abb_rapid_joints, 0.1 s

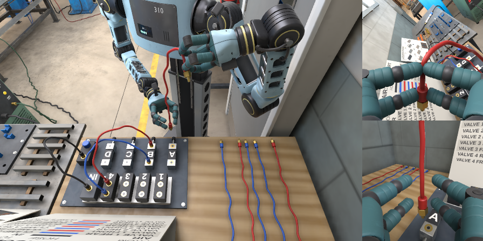R joints -11 18 -59 114 -26 -5 115, 297 158 1009, 52 85 -3, 85 -52 0, 24, tips 18 -21 131, 19 20 131, -19 19 131, -19 -21 131. L joints 11 36 48 139 111 -95 30, 344 250 1318, 53 -80 -29, -67 -20 -71, 0, tips 19 8 108, 19 -7 107, -19 -11 107, -19 12 108. Torso joints 805. Base. Camera 670 483 1591, -52 -38 -77, -53 84 -6
T_ROB_R: MoveAbsJ [-11.4,17.9,-59.0,114.2,-26.0,-5.2,114.9], vmax, fine, tool0;
T_ROB_R: g_MoveTo 23.9;
T_ROB_R: Set_thumb [18.3,-20.5,130.6];
T_ROB_R: Set_index [18.6,19.6,130.8];
T_ROB_R: Set_middle [-18.6,19.2,131.0];
T_ROB_R: Set_ring [-18.6,-20.9,130.7];
T_ROB_L: MoveAbsJ [10.6,36.3,47.7,138.7,110.6,-95.1,30.4], vmax, fine, tool0;
T_ROB_L: g_MoveTo 0.0;
T_ROB_L: Set_thumb [18.6,7.9,107.7];
T_ROB_L: Set_index [18.6,-7.4,107.0];
T_ROB_L: Set_middle [-18.6,-11.5,107.2];
T_ROB_L: Set_ring [-18.6,11.6,107.8];
Set_torso [805.4];
Set_base [0.0,0.0,0.0];

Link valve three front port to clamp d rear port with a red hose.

T_ROB_R: g_MoveTo 16.8;
T_ROB_R: Set_thumb [18.3,-16.5,130.6];
T_ROB_R: Set_index [18.6,15.5,130.9];
T_ROB_R: Set_middle [-18.6,14.2,131.0];
T_ROB_R: Set_ring [-18.6,-16.9,130.7];
T_ROB_L: Set_thumb [18.7,1.5,103.1];
T_ROB_L: Set_index [18.6,1.9,100.1];
T_ROB_L: Set_middle [-18.6,-1.2,99.8];
T_ROB_L: Set_ring [-18.6,0.8,100.5];
